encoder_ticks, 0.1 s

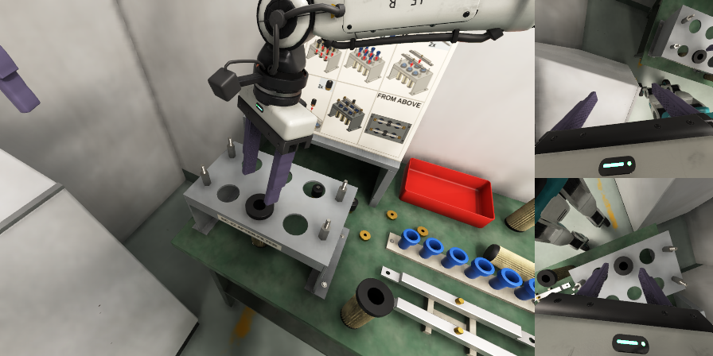R joints 113 10 -110 87 -57 71 -57, 428 33 254, -10 15 -98, 82 57 0, 71. L joints -18 125 35 93 125 -100 23, 400 389 428, 0 0 -100, 0 -100 0, 128. Torso joints 406. Base. Head 3 49. Camera 147 4 592, 65 4 -76, 5 -100 0
3338,2161,800,3034,1404,2859,1400,71,1848,3475,2447,3111,3469,916,2306,128,406,0,0,2048,2083,2608

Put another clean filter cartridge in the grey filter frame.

3340,2160,804,3029,1407,2866,1397,71,1848,3475,2447,3111,3469,916,2306,128,406,0,0,2048,2085,2609
